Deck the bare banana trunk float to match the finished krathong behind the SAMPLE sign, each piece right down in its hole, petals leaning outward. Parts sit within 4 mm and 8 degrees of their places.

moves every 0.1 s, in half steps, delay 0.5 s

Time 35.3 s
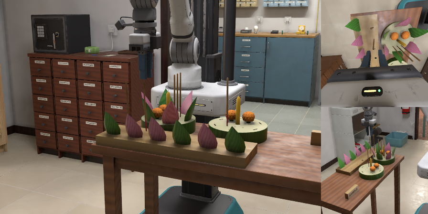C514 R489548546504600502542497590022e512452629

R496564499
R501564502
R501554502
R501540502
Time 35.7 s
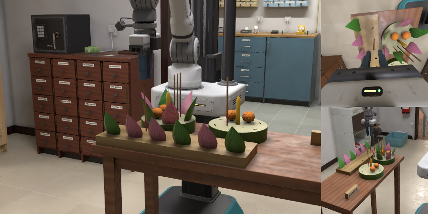C514 R489548546504600501543497590022e512452628

R500522500
hold
hold
R501498502500500500478
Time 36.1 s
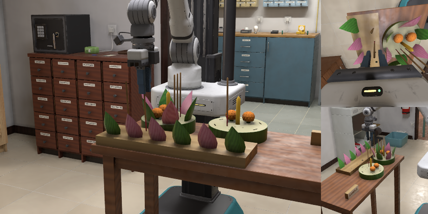C514 R489562546505600501543497590022e510456623

hold
hold
hold
hold
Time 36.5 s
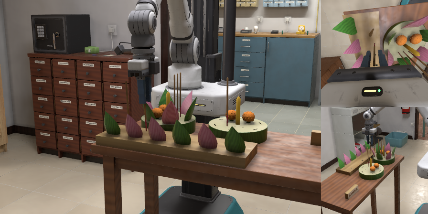C514 R488566546505600501543497590022e510456622

hold
R500498500
R500484500
R500470500
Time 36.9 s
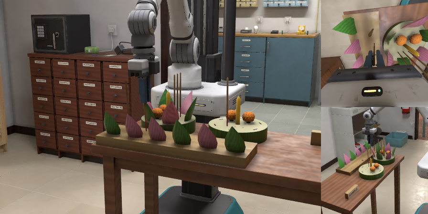C514 R488566546505600501543497590005e510456622

R506458498
R515454494
R543450483
R571450478
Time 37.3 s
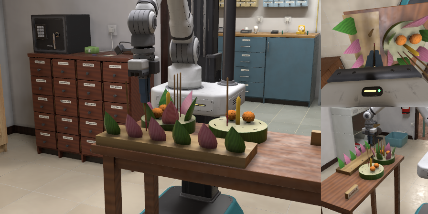C514 R488565546505600501543497590004e510456623

R591456478
R599468484500498500500
R605482488
R605496488500498500500
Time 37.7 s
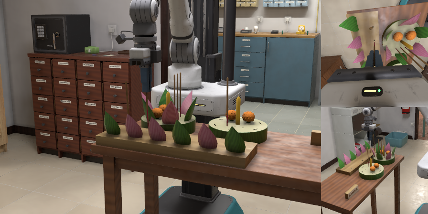C514 R493555545505600501543497590004e513454626

R604502486501498502500
R606506486
R609508487
R606512492500498500500
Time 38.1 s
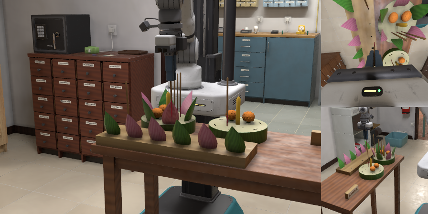C514 R514548541505600501542497590004e521452626

R597512505
R583510522
R557510538
R531512543
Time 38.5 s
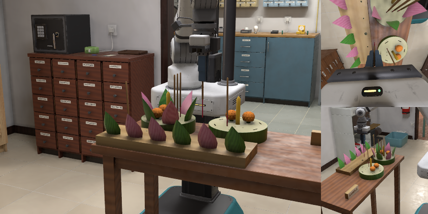C514 R537549538503600501542497591004e531454624

R513518532
R504524513
R501518502
hold
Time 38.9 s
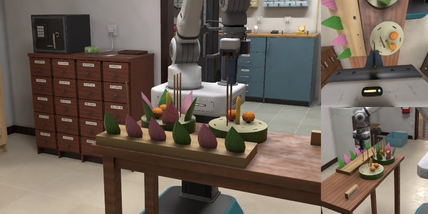C514 R555551542503600501541498591004e538454625

hold
hold
hold
R500502500
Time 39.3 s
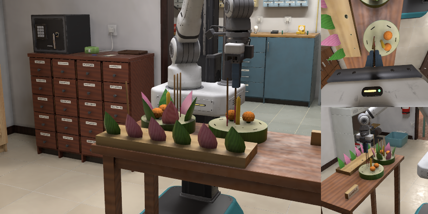C514 R556556546503600502541497591004e538453626

R502506499
R502510499
R500510500
R500510500
R500510500
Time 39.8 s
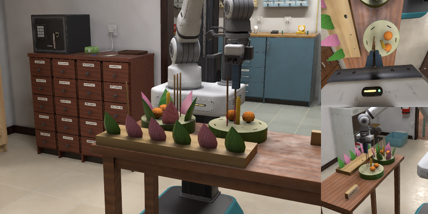C514 R556556546503600501541497591004e538453626

R500512500
R498512501
R498510499
R498510499
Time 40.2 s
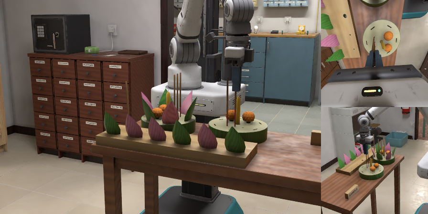C514 R556558546503600501541497591004e539454625

R498510499
R498512499501500502500
R498512499
hold
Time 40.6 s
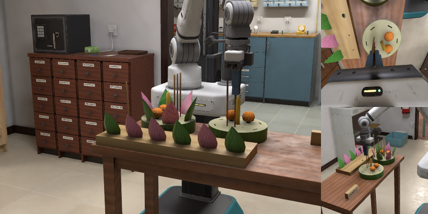C514 R556560546504600502541497591004e539455624

hold
R500500500500500500500
hold
hold
